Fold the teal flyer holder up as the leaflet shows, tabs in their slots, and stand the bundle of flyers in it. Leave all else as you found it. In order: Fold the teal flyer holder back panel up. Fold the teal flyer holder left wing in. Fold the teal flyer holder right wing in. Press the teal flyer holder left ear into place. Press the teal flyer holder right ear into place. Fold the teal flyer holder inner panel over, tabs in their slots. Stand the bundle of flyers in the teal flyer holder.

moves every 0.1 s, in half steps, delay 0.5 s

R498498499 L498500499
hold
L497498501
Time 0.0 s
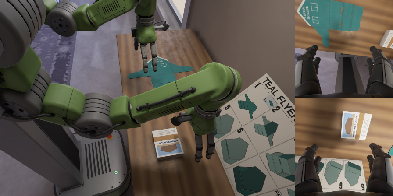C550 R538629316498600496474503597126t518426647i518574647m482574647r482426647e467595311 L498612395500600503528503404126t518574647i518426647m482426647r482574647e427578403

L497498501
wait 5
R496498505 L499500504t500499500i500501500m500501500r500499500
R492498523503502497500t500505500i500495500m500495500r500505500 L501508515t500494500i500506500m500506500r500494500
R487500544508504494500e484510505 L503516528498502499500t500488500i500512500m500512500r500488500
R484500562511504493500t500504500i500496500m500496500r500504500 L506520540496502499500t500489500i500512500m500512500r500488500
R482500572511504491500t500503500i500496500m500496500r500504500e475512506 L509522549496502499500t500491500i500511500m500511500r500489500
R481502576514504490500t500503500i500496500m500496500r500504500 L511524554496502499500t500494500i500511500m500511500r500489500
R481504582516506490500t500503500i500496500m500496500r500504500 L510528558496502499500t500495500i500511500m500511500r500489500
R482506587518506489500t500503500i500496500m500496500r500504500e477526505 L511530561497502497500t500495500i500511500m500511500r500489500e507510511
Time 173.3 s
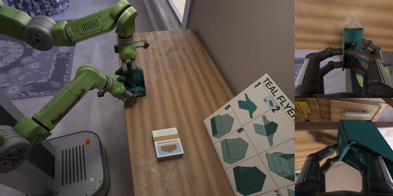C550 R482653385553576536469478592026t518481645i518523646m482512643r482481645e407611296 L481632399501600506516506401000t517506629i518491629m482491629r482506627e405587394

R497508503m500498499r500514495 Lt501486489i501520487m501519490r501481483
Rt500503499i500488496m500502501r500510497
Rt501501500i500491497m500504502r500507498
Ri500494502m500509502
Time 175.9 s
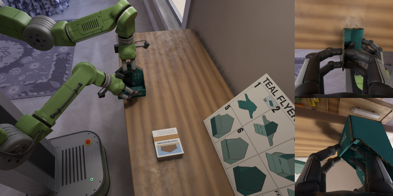C550 R483651385563572529459499591019t519485644i518520648m482521642r482485644e408611297 L481632399501600506516506401000t517506629i518491629m482491629r482506627e405587394

hold
hold
Rr500492504
hold
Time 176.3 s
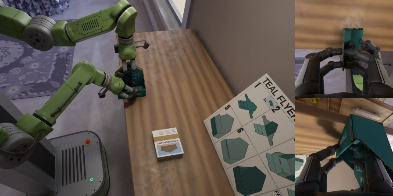C550 R483651385563572529458501591019t519484644i518519647m482521642r482490642e408611297 L481632399501600506516506401000t517506629i518491629m482491629r482506627e405587394

hold
Rr500495503
Rr500492504
Rr500490504
hold
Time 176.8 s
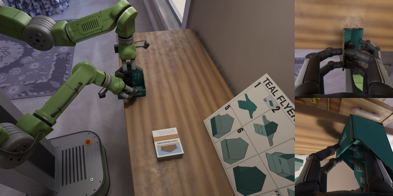C550 R483651385563573529458501591018t519484644i518519647m482521642r482486644e408611297 L481632399501600506516506401000t517506629i518491629m482491629r482506627e405587394

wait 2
R501512498499500502500
R503512499499500504500
R503512499498500506500r500496501
R503512499497498508500i500494499r500493501
R504512499497498508500r500490502 Lt502486489m500518491r500480482
R503512499499500508500i500493500r500488503
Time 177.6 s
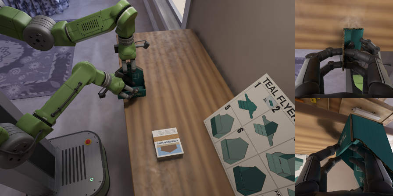C550 R483651385563572529457501590018t519484644i518518647m482521642r482485646e408611297 L481632399501600506516506401000t517506629i518491629m482491629r482506627e405587394

R503512499r500486504
hold
hold
R503514499499500502500 L496514501
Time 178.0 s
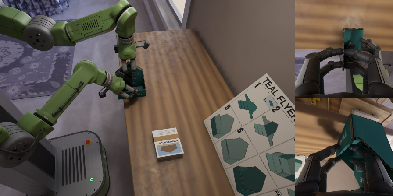C550 R483651385560575529456500590019t519484644i518519648m482521642r482485645e408611298 L481632399501600506516506401000t518506629i518491629m482491629r482506627e405587394

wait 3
R503516497 L496516501
R503518497 L496518501
L496520501
R502520494
Lt499487491i500521485m500521485r500482488
R502522494
L495520503497502503500
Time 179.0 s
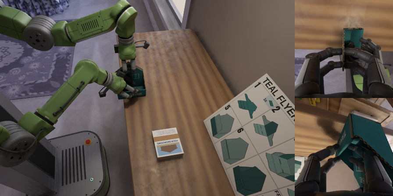C550 R483651385559575530456499590019t519483645i518518649m482521642r482484645e409611299 L481632399501600506516506401000t520505629i518491629m482491629r482506627e405587394

L494520504495502503500
L494520506
L494520506495500503500
L495520509
L494520511496502501500
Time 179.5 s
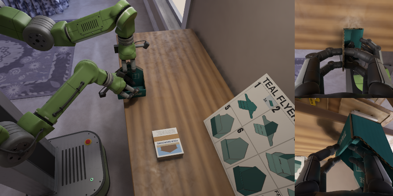C550 R483651385559575530456499590019t519483645i518518649m482521642r482484645e408611298 L481632399501600506515505401000t519506629i518491629m482492629r482507627e405587394

L494520513496502501500
hold
L494520511497500503500
Rr500494504
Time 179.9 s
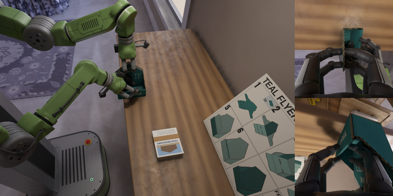C550 R483651385559575530456499590018t519484644i518518649m482521642r482485645e408611298 L481632399501600502516502401000t519506629i518491629m482492629r482507627e405587395

hold
Rr500493504
Rr500489504
Rr500486504
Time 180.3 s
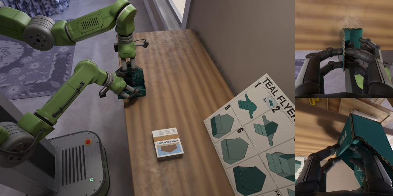C550 R483651385559575530456499590018t519484644i518518649m482521642r482485645e408611298 L481632399502600501515500401000t519506629i518492629m482492628r482507627e405587395

Rr500483504
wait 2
R502526494
hold
R502528494 L495518509
R502530494 L494518511
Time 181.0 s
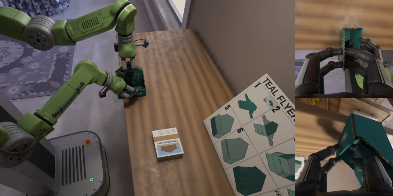C550 R483651385559575530456499590018t519485644i518519649m482521642r482486645e408611298 L480632400501600500515500401000t519506629i518492628m482492628r482507627e405588395

hold
R500532494 L494518511
R500534494
R500536494 L494520513
R501538492
Rr500494504
R500538494r500493504 L493520515
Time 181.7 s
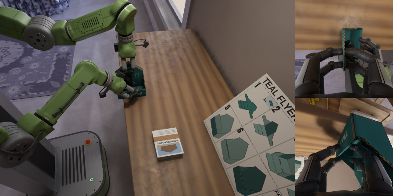C550 R483651385560574530456499590018t519485644i518519649m482521642r482486644e408611298 L480632400501600500515500401000t519506629i518492628m482492628r482508627e405587395

R500540494r500492504
Rr500490504
Rr500488505
Rr500486505
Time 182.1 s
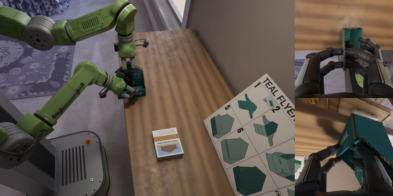C550 R484651385560574531456499590018t519486644i518519649m482521642r482487644e408611298 L480632400501600500515500401000t519506629i518492628m482493628r482508627e405587395

hold
R498538493
hold
hold
hold
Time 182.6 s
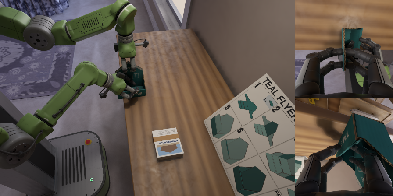C550 R484652385560574531456499590018t519486644i518520649m482521642r482488643e408611298 L480632400501600500515500401000t519507629i518492628m482493628r482508627e405588395

R499540491
R499540489 L493520515
R498540487
R498540487 L494520517
R499542485r500493504 L494522517
R499542483r500491504 L492522516
R499542483r500489505 L492522516
R497544482r500486505 L492522516499500502500
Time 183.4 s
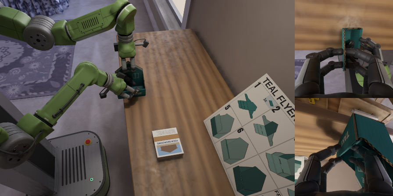C550 R484652385560574531456498590017t519487643i518520649m482521642r482489642e408611298 L480632400501600500515500401000t519507629i518492628m482493628r482508627e405587395

R496544482r500483506 L492522518
R496544482r500483506
R496544480 L492524516
R494544479
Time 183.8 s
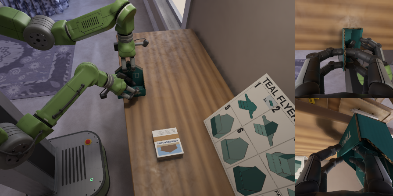C550 R484652385560573532455498589019t519487643i518523650m482521642r482492641e408611298 L480632401502600500515499401000t519507629i518493628m482493628r482508627e405587396

hold
hold
hold
R494544481
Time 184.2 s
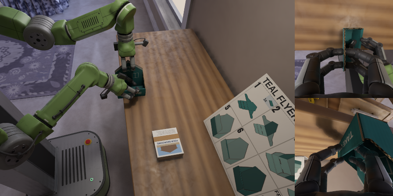C550 R485652385560573532455498589021t519487643i518524650m482521642r482493639e408611297 L480632401502600499515499401000t519507629i518493628m482493628r482508627e404588396

hold
hold
hold
hold
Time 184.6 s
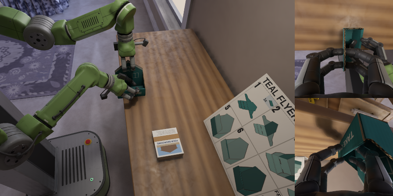C550 R485652384560573532455497589021t519487643i518525650m482521642r482494639e408611297 L480632401502600499515499401000t519507629i518493628m482493628r482508627e404588396

hold
hold
L492524516
R496544482
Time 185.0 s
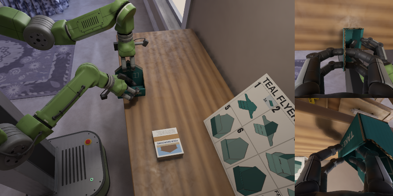C550 R485652384560574532455497589021t519487643i518524650m482521642r482494639e408611297 L480632401502600499515499401000t519507629i518493628m482493628r482508627e404588396

L492524518
R494546481
L492524518
L492524518
R494548479 L491524520
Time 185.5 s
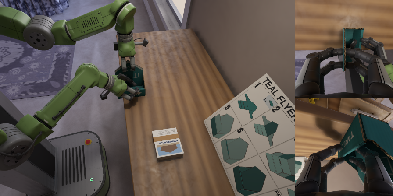C550 R485652384560573532455497589021t519487643i518524650m482521642r482494639e408611297 L480632401502600499515499401000t519507629i518493628m482493628r482508627e404588396

R494550479 L491524520
L491524520
R492552479
L492524518
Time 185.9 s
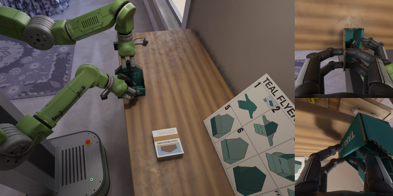C550 R485652384560573532455497589021t519487643i518525650m482521642r482494638e408611297 L480632402502600499515499401000t519507629i518493628m482493628r482509627e404588396

R492554479 L492524518
hold
L492524518
hold
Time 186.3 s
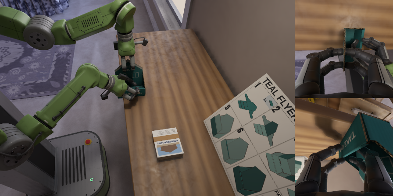C550 R485652384560573533455497589022t519487643i518525650m482521642r482496637e408611297 L480632403502600499515499401000t519508629i518493628m482493628r482509627e404588396

hold
hold
L492524518
hold
